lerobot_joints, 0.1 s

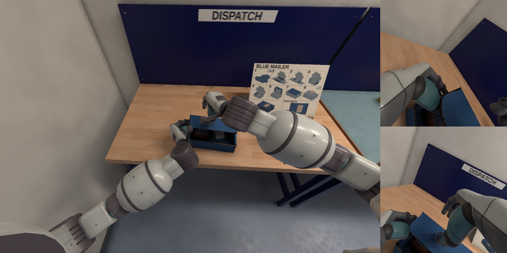R joints 51 44 -59 130 15 -75 66, 596 -48 216, 30 16 -94, 94 14 32, 55, tips 21 20 153, 30 96 155, 5 96 155. L joints 20 24 -48 119 -31 -76 151, 621 35 117, 81 -48 -35, -42 -88 22, 5, tips 21 -44 153, 30 -67 154, 6 -71 155. Torso joints 568. Base. Camera 105 4 695, 65 3 -76, 5 -100 0
{"right_j1.pos": 50.8, "right_j2.pos": 43.9, "right_j3.pos": -59.4, "right_j4.pos": 130.0, "right_j5.pos": 15.0, "right_j6.pos": -75.0, "right_j7.pos": 65.7, "right_grip.pos": 46, "right_thumb_x.pos": 21.4, "right_thumb_y.pos": 20.4, "right_thumb_z.pos": 153.4, "right_index_x.pos": 30.1, "right_index_y.pos": 95.9, "right_index_z.pos": 154.5, "right_middle_x.pos": 5.5, "right_middle_y.pos": 96.2, "right_middle_z.pos": 154.8, "left_j1.pos": 19.9, "left_j2.pos": 24.4, "left_j3.pos": -47.8, "left_j4.pos": 118.6, "left_j5.pos": -31.1, "left_j6.pos": -76.0, "left_j7.pos": 151.3, "left_grip.pos": 4, "left_thumb_x.pos": 21.2, "left_thumb_y.pos": -44.2, "left_thumb_z.pos": 153.2, "left_index_x.pos": 29.8, "left_index_y.pos": -67.4, "left_index_z.pos": 154.2, "left_middle_x.pos": 5.8, "left_middle_y.pos": -71.2, "left_middle_z.pos": 154.5, "t1.pos": 568.4, "forward.pos": 0.0, "left.pos": 0.0, "turn_left.pos": 0.0}

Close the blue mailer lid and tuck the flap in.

{"right_j1.pos": 50.8, "right_j2.pos": 43.9, "right_j3.pos": -59.4, "right_j4.pos": 130.0, "right_j5.pos": 14.9, "right_j6.pos": -74.9, "right_j7.pos": 65.7, "right_grip.pos": 48, "right_thumb_x.pos": 22.4, "right_thumb_y.pos": 18.9, "right_thumb_z.pos": 153.7, "right_index_x.pos": 30.0, "right_index_y.pos": 96.1, "right_index_z.pos": 154.5, "right_middle_x.pos": 5.5, "right_middle_y.pos": 96.3, "right_middle_z.pos": 154.8, "left_j1.pos": 19.9, "left_j2.pos": 24.6, "left_j3.pos": -47.7, "left_j4.pos": 118.7, "left_j5.pos": -30.9, "left_j6.pos": -75.8, "left_j7.pos": 151.2, "left_grip.pos": 3, "left_thumb_x.pos": 21.2, "left_thumb_y.pos": -45.2, "left_thumb_z.pos": 153.2, "left_index_x.pos": 29.7, "left_index_y.pos": -65.8, "left_index_z.pos": 154.0, "left_middle_x.pos": 5.8, "left_middle_y.pos": -72.3, "left_middle_z.pos": 154.6, "t1.pos": 568.4, "forward.pos": -0.1, "left.pos": 0.0, "turn_left.pos": 0.0}
